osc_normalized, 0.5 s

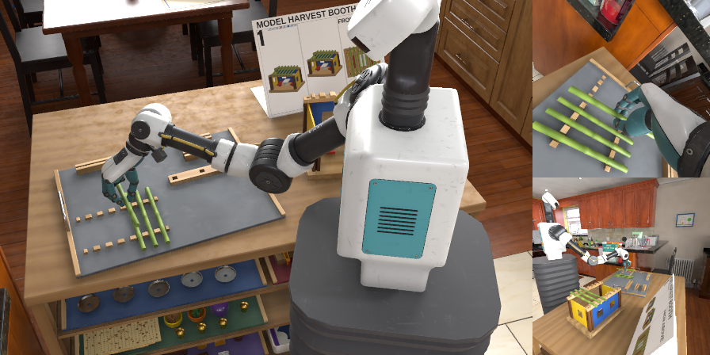R 605 -285 82, 1 0 -100, 84 54 1, 5, tips 15 36 124, 24 55 125, 7 57 125, -10 42 56, -22 42 51. Base. Camera 66 767 1076, 13 -76 -64, -99 -16 -2

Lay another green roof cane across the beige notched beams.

[-0.309, -0.373, 0.271, 0.002, 0.000, 0.210, 1.00, 0.000, 0.000, 0.000, 0.002, -0.009, -0.006, 0.000, 0.000, 0.000, 0.000, 0.000, 0.000, 0.000, 0.000, 0.000, 0.000, 0.000, 0.000]
